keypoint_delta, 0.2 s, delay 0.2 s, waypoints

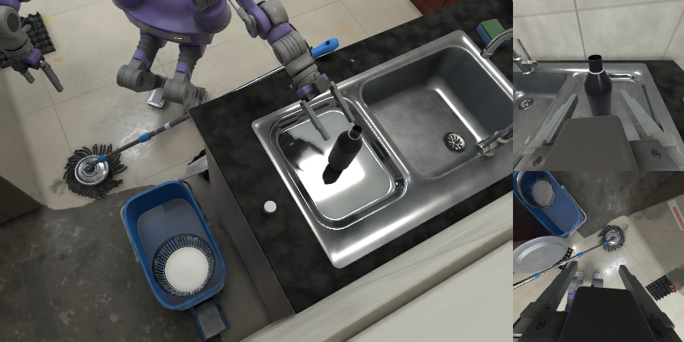R -559 942 672, 0 100 0, -95 0 30, 80. L 265 868 512, 57 41 -71, -78 0 -63, 80. Camera 1751, 5 92 40, 100 -6 0

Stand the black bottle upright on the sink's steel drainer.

R500499500500501500500501500 L466456542500500501500500501
